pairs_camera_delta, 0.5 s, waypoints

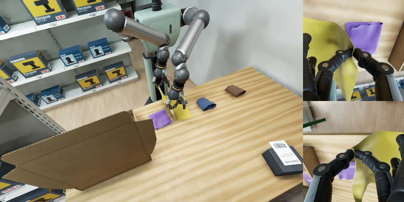R 48 -114 980, -10 72 69, 93 -18 32, 0, tips 0 -6 145, 23 78 145, 0 6 148, -23 78 145. L 126 38 835, -10 72 69, -93 17 -32, 0, tips 0 7 146, 23 -77 145, 0 -5 148, -23 -77 145. Base. Camera 805, -12 -66 -74

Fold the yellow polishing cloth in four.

R: position x=+35 y=-50 z=-32 rotation rx=+1.8 ry=+3.7 rz=-3.6 thumb thumb_x=+0 thumb_y=+12 thumb_z=-5 index index_x=+0 index_y=+0 index_z=+0 middle middle_x=+0 middle_y=-19 middle_z=-10 ring ring_x=+0 ring_y=+1 ring_z=+0 | L: position x=+38 y=-46 z=-24 rotation rx=+2.3 ry=+3.9 rz=-3.8 grip=+1 thumb thumb_x=+0 thumb_y=-13 thumb_z=-6 index index_x=+0 index_y=+0 index_z=+0 middle middle_x=+0 middle_y=+20 middle_z=-10 ring ring_x=+0 ring_y=+0 ring_z=+0 | base forward=+0 left=+0 turn_left=+0.0
